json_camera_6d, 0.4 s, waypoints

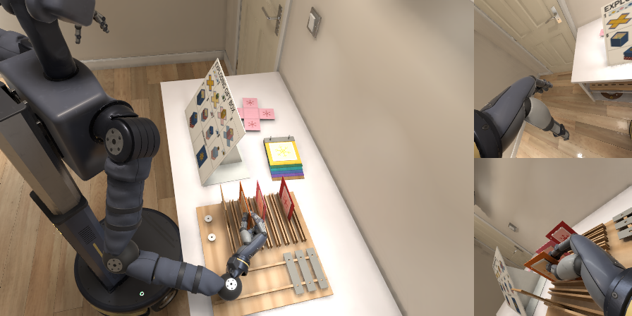R 37 184 1002, -22 -77 60, 97 -18 14, 0, tips 16 39 124, 24 53 125, 9 52 125, -10 42 57, -22 42 51. L -541 -460 1176, -6 63 78, -66 56 -50, 96, tips 15 12 123, 21 -106 124, 4 -106 125, -13 -107 122, -28 -104 102. Base. Camera 1002, 6 -63 -78
{"right": {"position": [0.037, 0.184, 1.002], "rotation": [-0.003, -0.618, -0.787, 0.975, -0.177, 0.135], "gripper": 0.000, "thumb": [0.016, 0.039, 0.124], "index": [0.024, 0.053, 0.125], "middle": [0.009, 0.052, 0.125], "ring": [-0.010, 0.042, 0.057], "little": [-0.022, 0.042, 0.051]}, "left": {"position": [-0.541, -0.460, 1.176], "rotation": [0.746, 0.547, -0.380, -0.663, 0.556, -0.501], "gripper": 0.096, "thumb": [0.015, 0.012, 0.123], "index": [0.021, -0.106, 0.124], "middle": [0.004, -0.106, 0.125], "ring": [-0.013, -0.107, 0.122], "little": [-0.028, -0.104, 0.102]}, "base": [0.000, 0.000, 0.000]}

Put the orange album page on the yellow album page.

{"right": {"position": [0.037, 0.164, 0.976], "rotation": [-0.005, -0.618, -0.786, 0.974, -0.182, 0.137], "gripper": 0.000, "thumb": [0.018, 0.063, 0.114], "index": [0.021, 0.042, 0.121], "middle": [0.005, 0.041, 0.119], "ring": [-0.010, 0.042, 0.056], "little": [-0.022, 0.042, 0.051]}, "left": {"position": [-0.541, -0.460, 1.175], "rotation": [0.746, 0.547, -0.380, -0.663, 0.556, -0.501], "gripper": 0.096, "thumb": [0.015, 0.012, 0.123], "index": [0.021, -0.106, 0.124], "middle": [0.004, -0.106, 0.125], "ring": [-0.013, -0.107, 0.122], "little": [-0.028, -0.104, 0.102]}, "base": [0.000, 0.000, -0.001]}
